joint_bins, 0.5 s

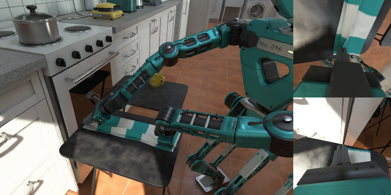R joints 75 18 -120 34 48 -41 -101, 714 -351 613, 62 -45 -64, -43 -88 19, 2. L joints 69 1 -92 57 98 -72 7, 442 -85 609, -28 -30 -91, -64 -65 41, 2. Torso joints 10. Camera 756 357 1160, -37 -76 -53, -90 43 1

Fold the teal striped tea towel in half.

125 125 129 122 129 130 126 0 127 127 128 125 128 129 126 0 128
